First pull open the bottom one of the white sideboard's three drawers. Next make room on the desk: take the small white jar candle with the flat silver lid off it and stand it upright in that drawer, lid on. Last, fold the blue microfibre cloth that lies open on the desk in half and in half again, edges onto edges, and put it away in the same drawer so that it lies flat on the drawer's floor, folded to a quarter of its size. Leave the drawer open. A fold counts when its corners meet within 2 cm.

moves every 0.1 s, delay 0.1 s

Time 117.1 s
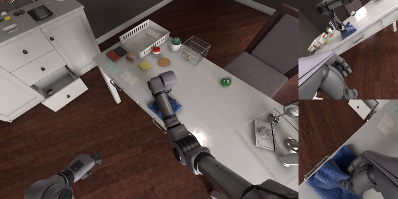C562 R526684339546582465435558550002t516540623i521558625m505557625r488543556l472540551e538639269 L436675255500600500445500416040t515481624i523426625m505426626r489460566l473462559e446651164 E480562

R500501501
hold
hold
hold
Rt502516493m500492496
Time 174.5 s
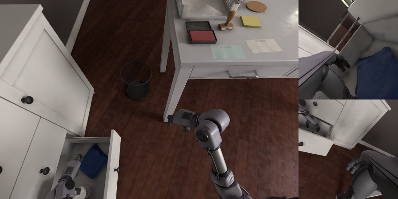C562 R537665300500600500414500550060t515509625i524584625m505584625r489540566l473537560e580654222 L390736258480596518484515402080t515501624i525406625m505406625r489460566l473462559e434650171 E480562

L494510497503503503500
hold
L500501500
hold
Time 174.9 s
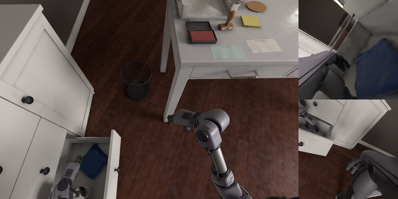C562 R537665300500600500414500550060t515509625i524584625m505584625r489540566l473537560e580654222 L387741257476594523479518404080t515501624i525406625m505406625r489460566l473462559e430649173 E480562

hold
L499502500t500501500i500499500m500499500
L499504501499499500500t500505500i500496500m500495500
L498506503497498501500t500507500i500496501m500493500
L497509505496498501500t500506500i500496500m500494500
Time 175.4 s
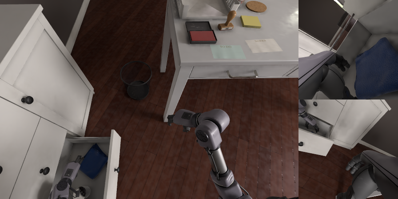C562 R537665300500600500414500550060t515509625i524584625m505584625r489540566l473537560e580654222 L387742257476594523479518404083t515502624i525404625m505404625r489460566l473462559e430649174 E480562

L496511506495497501500i500497500
L495511505495497501500
L496511505495497501500i500498500
L496512504495497501500
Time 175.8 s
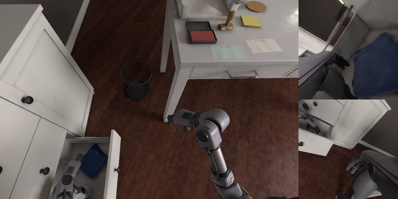C562 R537665300500600500414500550060t515509625i524584625m505584625r489540566l473537560e580654222 L386745259475595517482512402094t515508624i525399626m505398625r489460566l473462559e432651180 E480562

L497512504496498500500
L498511504497498500500
L498511502
L499511501
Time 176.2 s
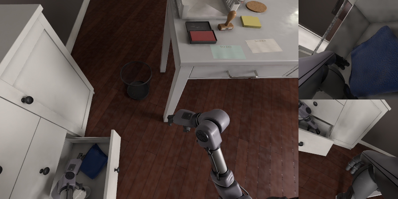C562 R537665300500600500414500550060t515509625i524584625m505584625r489540566l473537560e580654222 L384751261474596509486506401095t515508624i526398626m505398625r489460566l473462559e432651188 E480562

L500511500
L500510500
L500508500
L500505500
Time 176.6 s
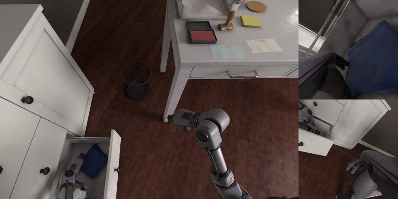C562 R537665300500600500414500550060t515509625i524584625m505584625r489540566l473537560e580654222 L384755261473596509487505401095t515508624i526398626m505398625r489460566l473462559e430650194 E480562

hold
hold
hold
Li500501500
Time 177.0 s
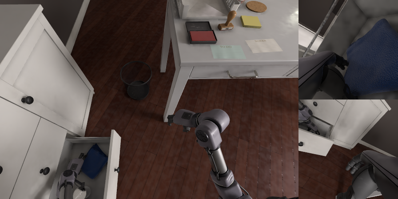C562 R537665300500600500414500550060t515509625i524584625m505584625r489540566l473537560e580654222 L384756261473596509487505401095t515508624i526398626m505398625r489460566l473462559e430650195 E480562

Lt500498500m500501500
Lt500497501m500502500
Lt500491502i500504501m500505500r500500498l500500499
L501501501500499500500t500499500i500503500m500502500r500501500l500501500
Lt500494501i500504501m500503500r500500499l500500499
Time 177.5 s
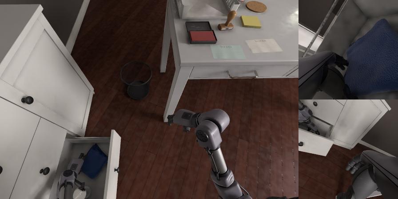C562 R537665300500600500414500550060t515509625i524584625m505584625r489540566l473537560e580654222 L384756261473596509487505401090t515505625i525399625m505401625r489460566l473462559e429650195 E480562

L501500502500498500500t500504499i500500499m500501500r500500501l500500501
L501500502t500500499i500503500m500502500
L502500502499498500500t500496500m500504500
L501499502498498501500t500480502i499510502m500511500r500500497l500500498
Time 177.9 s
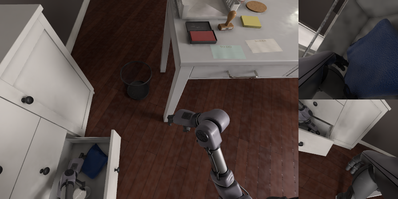C562 R537665300500600500414500550060t515509625i524584625m505584625r489540566l473537560e580654222 L384756262473596508489506401086t515504625i525402625m505403625r489460566l473462559e430650196 E480562

L501499502497499501500t501467499i499517502m500518499
L501499502497499500500t501470497i499517501m500516498r500500497l500500497
L501499502496498500500t501480495i499513499m500511498r500500497l500500498
L501499502495498501500t501485494i499516497m500514498l500500498
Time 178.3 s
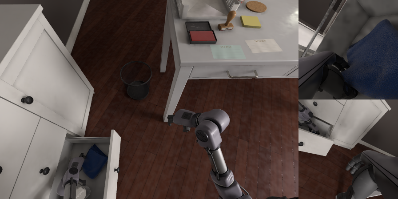C562 R537665300500600500414500550060t515509625i524584625m505584625r489540566l473537560e580654222 L384756262473596505490503401048t515479626i524414627m505418625r489460563l473462558e432651196 E480562

L501499503495498501500t500499499i499508498m500506500r500500499l500500499
L501498503496498501500t499509502m500502501r500500503l500500502
L501498504496498500500t499521503i501493500m500491502r500500505l500500504
L501498503495498500500t499512503i500499501m500498502
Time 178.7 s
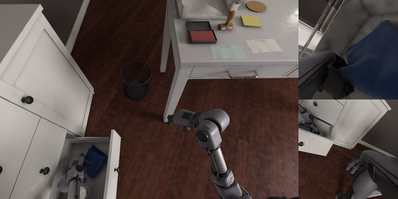C562 R537665300500600500414500550060t515509625i524584625m505584625r489540566l473537560e580653222 L385755263472596498493496400020t516464621i523429625m505430623r489460561l473462556e435651198 E480562

L500498503495498501500t499509501i500497500m500496501
L501499503496498501500t500507500i500496500m500496500
L501500502497498501500t500509500i501491500m500491500
L501500501497499500500t500511500i501489500m500490500
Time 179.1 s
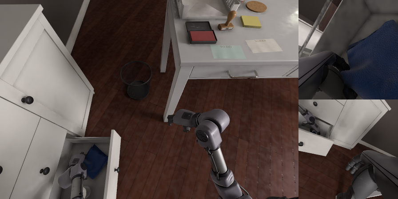C562 R537665300500600500414500550060t515509625i524584625m505584625r489540566l473537560e580654222 L385755264472596491497489401043t515482624i523424625m505424625r489460566l473462560e437651201 E480562

Lt500510500i501491500m500491500
Lt500506500i501494500
hold
Li500498500
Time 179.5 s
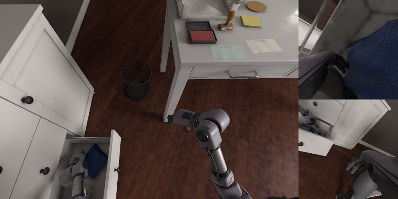C562 R537665300500600500414500550060t515509625i524584625m505584625r489540566l473537560e580654222 L385755264472595488498487401066t515494624i524413625m505413625r489460566l473462560e437651202 E480562

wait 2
L500500501
hold
L501500502
L502500502
